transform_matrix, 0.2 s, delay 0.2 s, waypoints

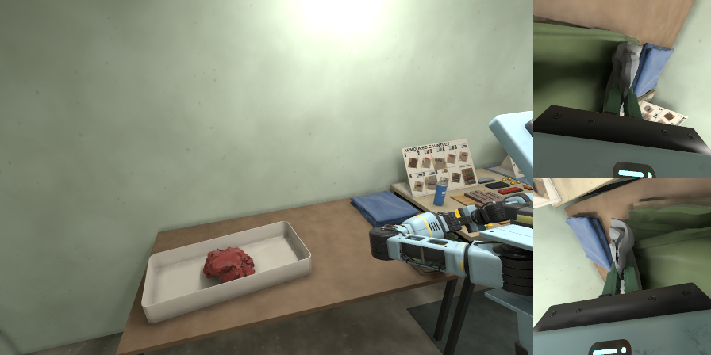R 526 -88 145, 72 16 -68, -69 0 -73, 8. L 526 87 145, 72 -9 -69, 69 0 73, 8. Base. Camera -324 894 906, 91 -14 -40, -19 -98 -9
right matrix: 0.116 -0.686 0.718 0.526 -0.987 0.004 0.163 -0.088 -0.115 -0.727 -0.677 0.145; gripper: 0.008
left matrix: 0.064 0.689 0.722 0.526 0.996 -0.002 -0.086 0.087 -0.058 0.725 -0.686 0.145; gripper: 0.008
base: 0.000 0.000 0.000

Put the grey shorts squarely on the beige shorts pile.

right matrix: 0.115 -0.707 0.698 0.495 -0.987 0.000 0.162 -0.090 -0.114 -0.707 -0.698 0.120; gripper: 0.004
left matrix: 0.061 0.708 0.704 0.494 0.996 -0.002 -0.084 0.086 -0.058 0.706 -0.706 0.120; gripper: 0.004
